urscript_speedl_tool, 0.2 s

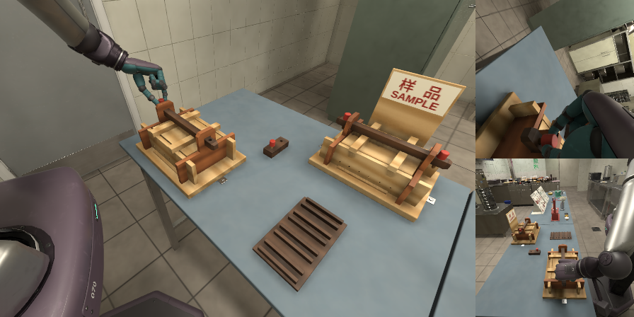R -239 337 647, 35 89 -28, 71 -6 70, 5, tips 15 32 124, 16 60 126, 7 45 63, -10 43 56, -22 42 50. Base. Camera 487, 0 67 74, 100 0 0

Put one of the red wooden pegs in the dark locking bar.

speedl(in_tool([0.012, -0.005, 0.021, 0.00, 0.00, 0.00]), a=5)
rq_move(255)
set_thumb([0.000, 0.000, 0.000])
set_index([0.000, 0.000, 0.000])
set_middle([0.000, 0.000, 0.000])
set_ring([0.000, 0.000, 0.000])
set_little([0.000, 0.000, 0.000])
set_base([0.000, 0.000, 0.00])
